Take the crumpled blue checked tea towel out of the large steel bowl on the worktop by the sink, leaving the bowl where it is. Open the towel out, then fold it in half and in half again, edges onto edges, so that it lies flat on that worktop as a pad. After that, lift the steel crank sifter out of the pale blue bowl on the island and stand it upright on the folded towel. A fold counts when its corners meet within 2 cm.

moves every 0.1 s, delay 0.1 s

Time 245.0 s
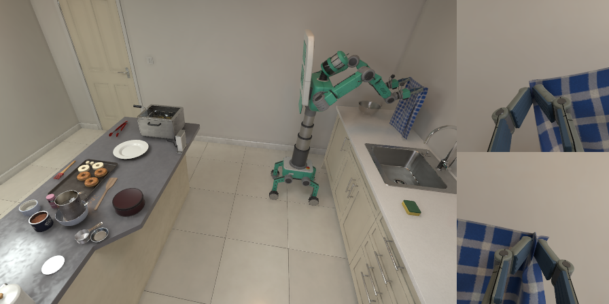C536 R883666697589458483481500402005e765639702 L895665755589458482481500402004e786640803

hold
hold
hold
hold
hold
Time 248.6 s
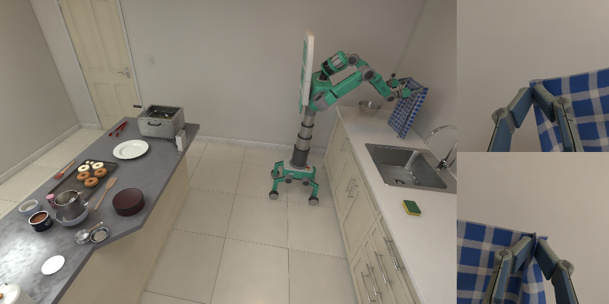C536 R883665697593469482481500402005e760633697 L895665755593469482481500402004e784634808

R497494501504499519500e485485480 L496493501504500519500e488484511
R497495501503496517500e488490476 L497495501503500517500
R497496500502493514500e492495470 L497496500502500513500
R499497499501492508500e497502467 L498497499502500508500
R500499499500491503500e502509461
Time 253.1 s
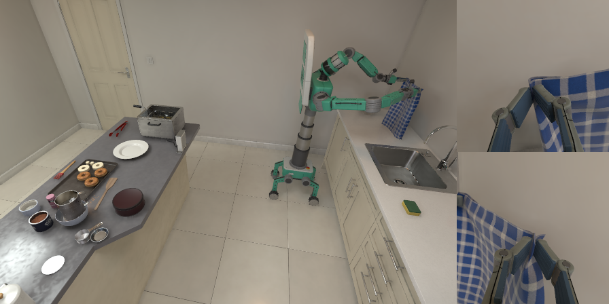C536 R875669697588500548548500412005e753675628 L886669757598500481481500402004e775624814

R469520508e491538484 L469520507
R468518509e490540486 L469519508e505500511
R468519508e490540488 L469519508e507502512
R469519509e489536490 L469520509e504501505
R469519509e488532492 L469519508e500500498
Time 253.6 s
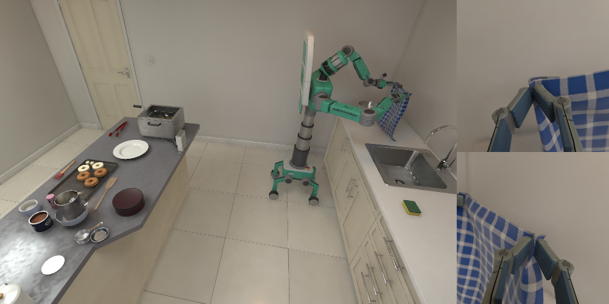C536 R859680700588500548548500412005e746695620 L870680760598500481481500402004e774622818

R468519508e487533493 L468519507e499501495
R468519508e487535495 L468519507e499502494
R469519508e486532496 L469520508e501503492
R469519508 L469520508e505505496
R469518508 L469520507e514509503
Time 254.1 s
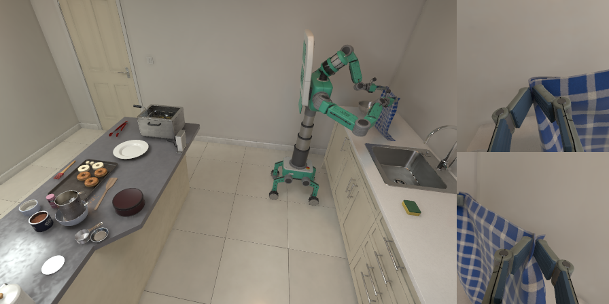C536 R842691703588500548548500412005e738711616 L854691763598500481481500402004e773622816

R469518509e484525497 L469520508e514510501
R469519509e483528499 L470519508
R469520508e482534502 L469520507
R469519508e480539505 L469519507
R470518507e480542509 L470519507
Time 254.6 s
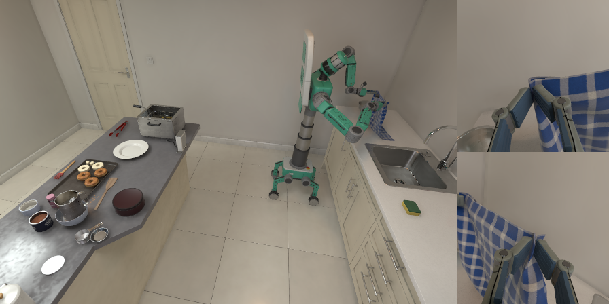C536 R826701707588500548548500412005e729726616 L837702766598500481481500402004e777626813

R473516507e479541511 L473517507
R479513506e483532510 L479513506
R486507505e488521508 L486507504
R493503504 L493504503
hold
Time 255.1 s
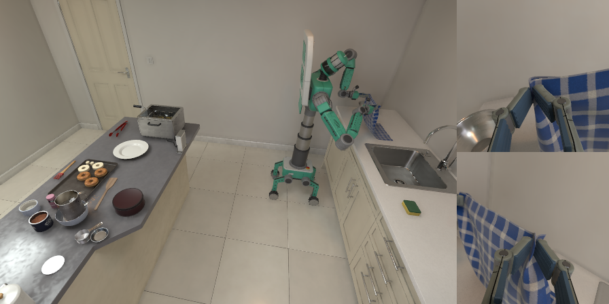C536 R815709709588500548548500412005e721741620 L826709768598500481481500402004e779629807

hold
hold
hold
hold
hold
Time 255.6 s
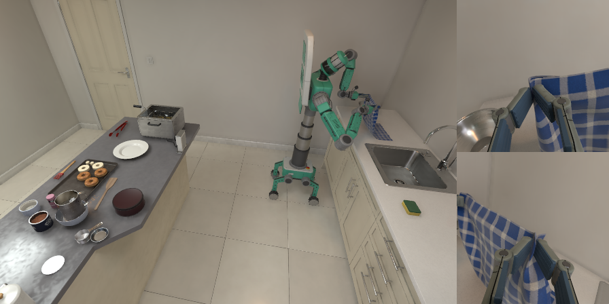C536 R815709709588500548548500412005e721741621 L826709769598500481481500402004e779629807

hold
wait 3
R499499502499502502500 L499499501500500502500
R500500502498504505500 L499500501501500505500
R500502502497507509500 L500502502502500509500
R500503503496510512500 L501504502503500513500
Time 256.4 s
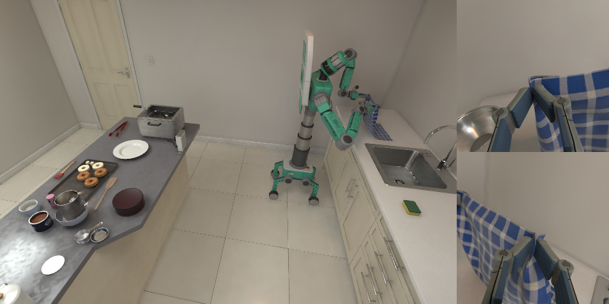C536 R815710709590507543543501410005e725740622 L827710768598507481481500402004e778627811

R500504503495511515500e532485506 L501504501503500515500
R500504503494512516500e537472503 L501504501503500516500
R501504502494513516500e539465503 L500503501503501516500
R501503502495513516500e538464507 L500504501503501516500
R501504502495512517500e536468511 L500504501503500517500
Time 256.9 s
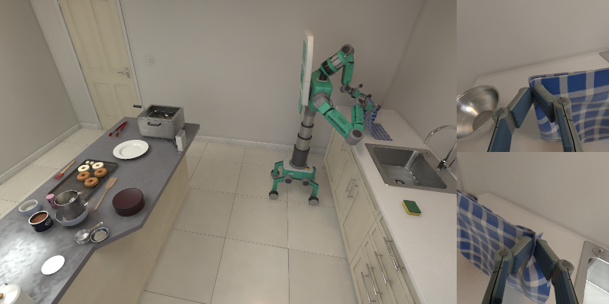C536 R816713709591535521522502403005e743727625 L827713768592535482481500402004e775622824

R500504502496512517500e533469512 L501504501504500517500
R501505502497511518500e530471514 L501504501504500517500
R501504501499511518500e525468511 L501505501504500518500
R501504501500510518500e521465511 L502505501503500518500
R501504501500510519500e518463509 L502504501503500518500
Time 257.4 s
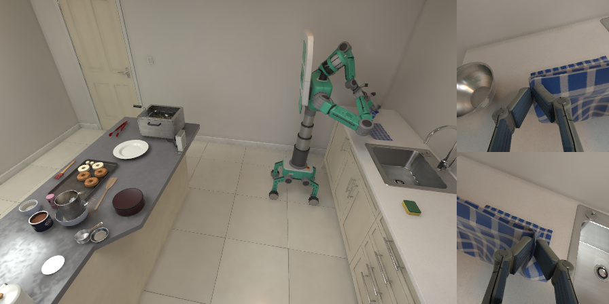C536 R817716710578563503502502400004e758711631 L829716768576563486481501402004e772619831

R502504502501509519500e516467512 L501504501503500518500
R502504502501509519500e514472512 L501504501503500518500
R501504501501509518500e512475512 L501504501504500517500
R501503501501509516500e510478511 L501504501503501516500e515511508
R500502501500507512500e507483508 L500503501502501513500e509507505
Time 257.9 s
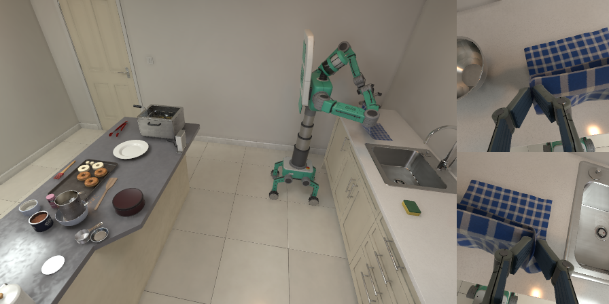C536 R819719710553584492485501401004e764696637 L830719768553584490481500402004e775620835

R499500502500504508500 L499501501502500508500e512510506
R499499502500502504500 L498500501501500504500
R499498501
hold
hold
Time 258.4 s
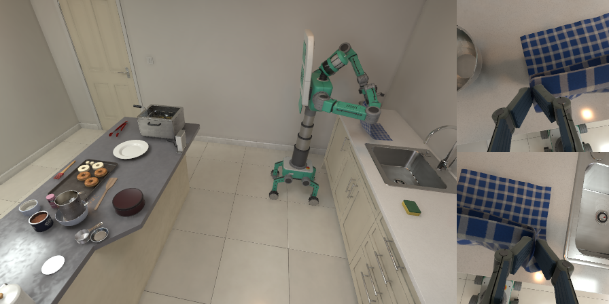C536 R819720710546588490481499402004e766693639 L830720768546588491480500402004e778623837

hold
hold
R500499500 L499498500
hold
L499499500
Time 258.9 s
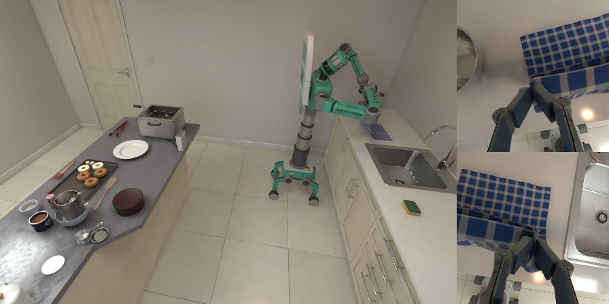C536 R819720710546588490481499402004e766693639 L830719768546588491480500402004e778623837

hold
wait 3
R499498500
R500499500e499496499 L500499501
R503503500501500502500e499496499 L503503500501500501500
R507509499501500503500e500495501 L507509500501500503500
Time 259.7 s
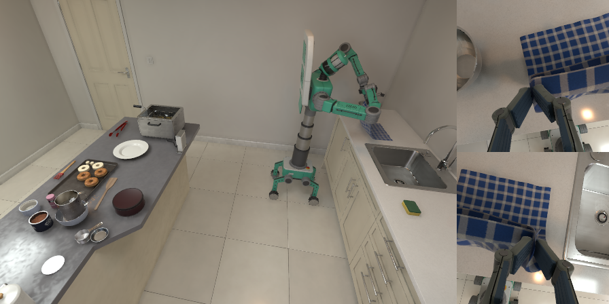C536 R819720710546588491481499402004e765692638 L831720767546588491480500402004e779623837

R513516498501500505500e500498500 L514516498501500506500
R518521497502500507500e503504504 L519521498501500508500
R521524497502500509500e506513507 L521525497501500508500
R522525496502500509500 L522525497502500508500
R521525496502500508500 L522525497502499508500
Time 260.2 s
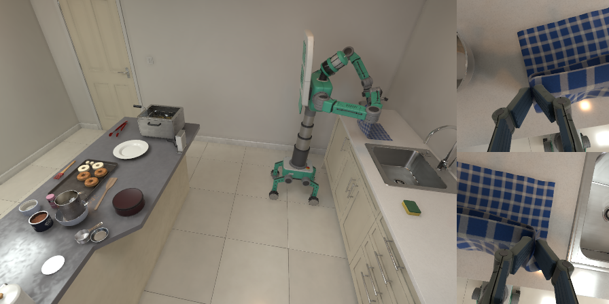C536 R828730708534594493481500402004e767695641 L839730766535594493480500402004e791635834

R521525496502501507500 L521525497502499508500
R521524497501501506500 L521524497501500506500
R521522497501500506500e509514515 L521523497501500505500
R520521496501500505500 L521521497500500504500e518533492
R520521496501500504500 L520520497500500503500e516534492
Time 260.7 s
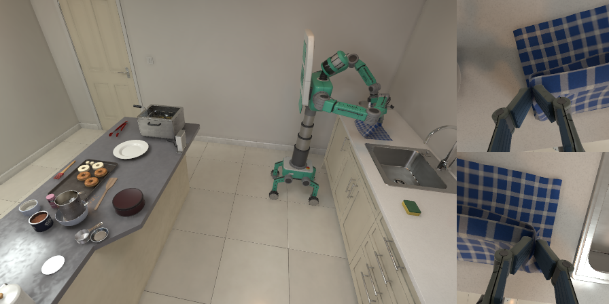C536 R840744706521598496481500402004e771701647 L852744764522597496481501402004e802651830

R520521496500500503500 L520521497501500503500
R520520496500500503500 L520520497501500503500
R520520497501500504500 L520521497500500503500
R520520496501500504500 L521521497500500502500
R519519497501500503500 L520520497501500502500
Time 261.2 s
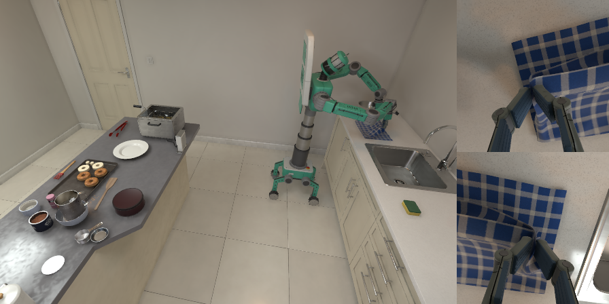C536 R852756703513599498481500402004e776705656 L863756761516599497481500402004e808667824

R517517497500500503500 L517517497501500502500
R512512498500500502500 L512512498500500502500
R507507499500500501500 L507507499
hold
L499499500
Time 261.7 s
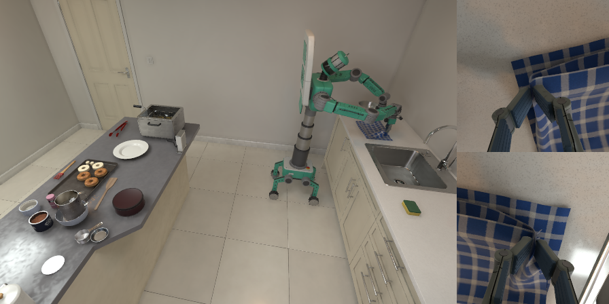C536 R859764702508600499481500402004e778706663 L871764760512599498481500402004e809676819

hold
R499498500
hold
hold
L498498501
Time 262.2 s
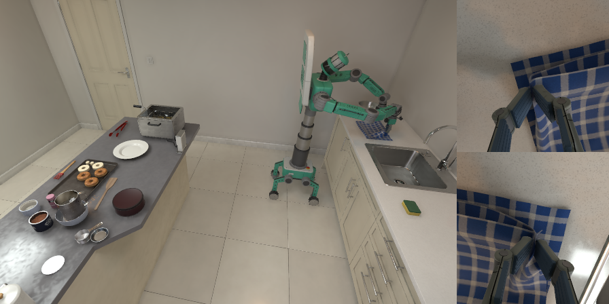C536 R859764702509600499481500402004e778706663 L871764760512599498481500402004e809677819

hold
R500499499 L500499500
R502501497 L502501498500500499500
R506504494 L504505495500500498500
R508507492 L507507493499500497500
R509509493 L508508494499500497500
R508509497 L507508497
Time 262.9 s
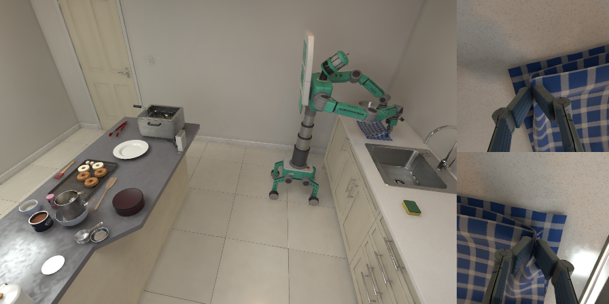C536 R862766699508600499481500402004e779707666 L874766757515599497481500402004e809681815

R506509501499501500500 L505509502500500498500
R504509506 L504508507
R502509508e503509520 L502509509
R502509508 L502508509
R501509507 L502507508
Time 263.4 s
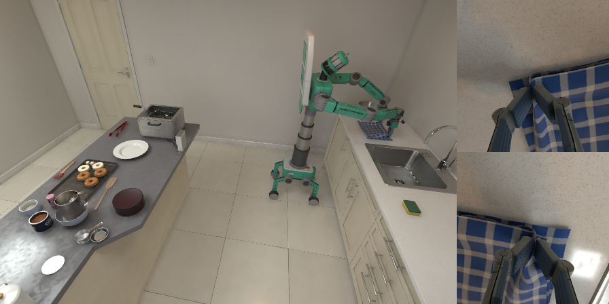C536 R866772701508600498480500402004e781710674 L876772759517599497481500402004e810685815

R501507506 L501506507
R500504504 L500504505
R499502503 L499502502
L499500501
hold
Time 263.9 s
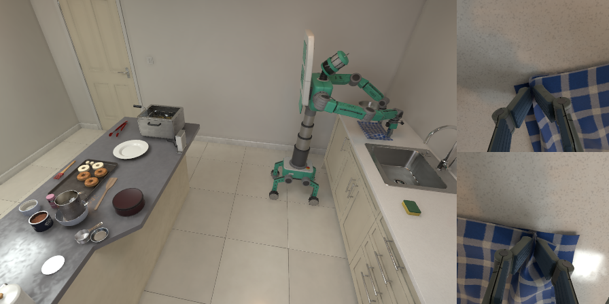C536 R867775703508600498480500402004e782711678 L877775761517599497481500402004e810686815

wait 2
R497500500500500500510 L498498501500500500504
R497500499500500500511 L499498502500500500508
R497501497 L499498503e501509502
R496501496500500500519 L499498504500500500514e501508502
R496500495 L499498504
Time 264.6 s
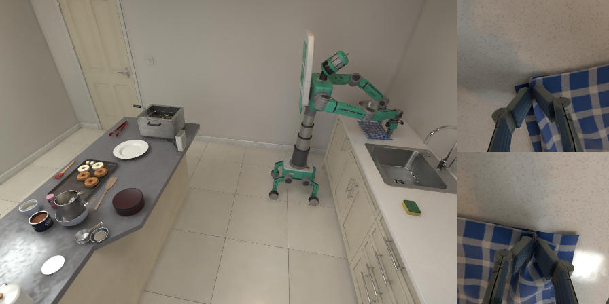C536 R867776702508600498480500402010e781711676 L877775762517599497481500402010e811687817

R497498496500500500514 L500497503500500500507
R497498496 L499497504
R497498496500500500508 L499498504500500500506
R497498496 L499498504
R496499496500500500508 L499498504500500500506
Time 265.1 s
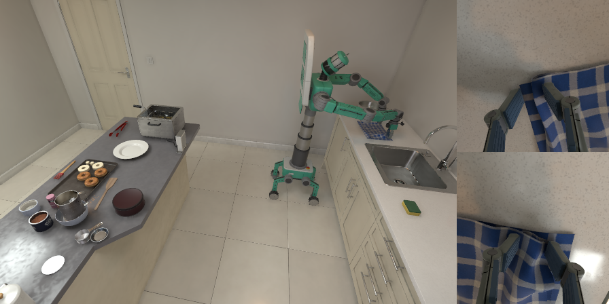C536 R867776700508600498481500402040e781711674 L878775763517599497481500402031e811687818

R496499496 L499497504
R497498496500500500505 L498497504500500499503
R497498496 L498498503
R497498496 L499498503
R497499497 L499498503
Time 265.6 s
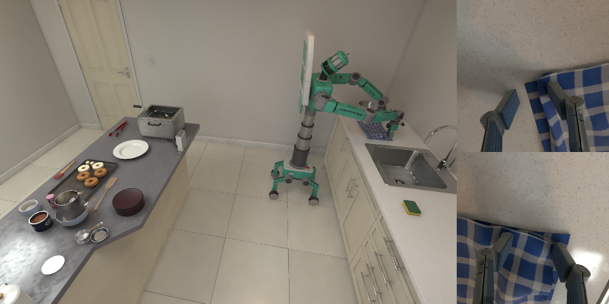C536 R866776698508600498481500402053e780711672 L878774765517598497481500402040e811685819

R498499498
hold
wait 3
R497498500
R496498499
hold
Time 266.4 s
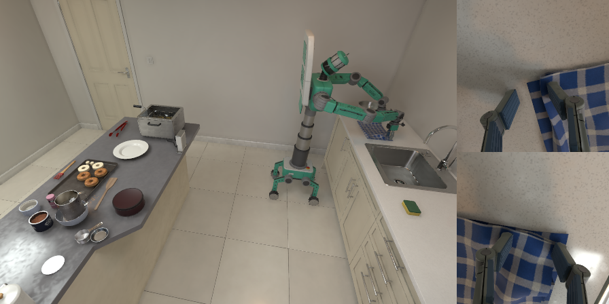C536 R866776697508600498480500402053e780711671 L878774766517598497481500402040e811685820

hold
hold
R498496501 L499497502
R498494501 L499496502
R498491500 L499495504
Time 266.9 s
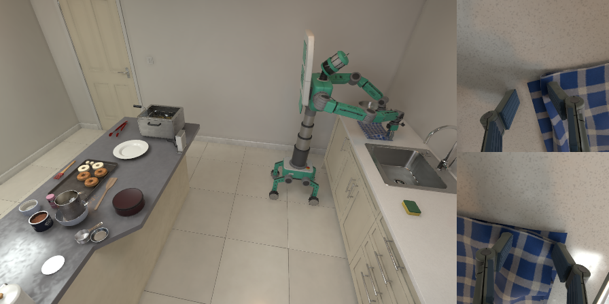C536 R866775697508600498480500402053e780711671 L879774766517598497481500402040e811685820

R497488500 L499495506
R497486500 L500495510
R497484499500500499503 L500495511500500500504
R497483496e500496498 L500491510
R495482493500500500526e499497496 L498487507500500500535
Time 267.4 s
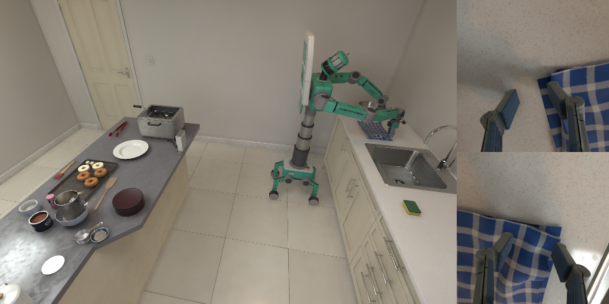C536 R865769696509600498480500402053e780708668 L879772770517598497481500402041e811682824

R492483491 L495482501500500501500
R491482489500500500536 L493479495500500501534
R490484488 L490477489500500502500
R490487488 L489480487500500502500
R492491490 L491484489500500502500
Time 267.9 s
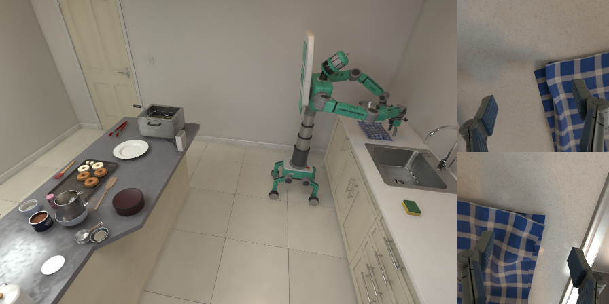C536 R861761690509600498480500402090e777705659 L876762767515599497481500402091e810676823

R495494493 L493490492500500502500
L496494496
hold
hold
hold
